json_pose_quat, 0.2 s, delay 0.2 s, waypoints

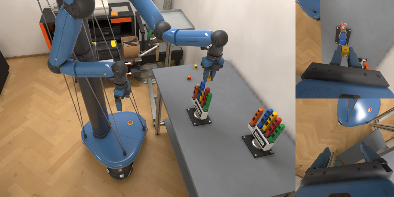R 210 -206 939, 0 0 -100, 0 100 0, 94. L 619 -32 1072, 0 0 -100, 87 49 0, 23. Base. Camera 558 -914 1770, -20 67 -72, 96 29 1
{"right": {"position": [0.210, -0.206, 0.939], "rotation": [0.000, 0.000, -1.000, 0.000], "gripper": 0.094}, "left": {"position": [0.619, -0.032, 1.072], "rotation": [0.001, -0.505, -0.863, 0.000], "gripper": 0.023}, "base": [0.000, 0.000, 0.000]}

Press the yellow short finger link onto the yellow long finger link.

{"right": {"position": [0.210, -0.205, 0.938]}, "left": {"position": [0.616, -0.051, 1.068], "rotation": [-0.002, -0.504, -0.864, 0.000], "gripper": 0.000}}
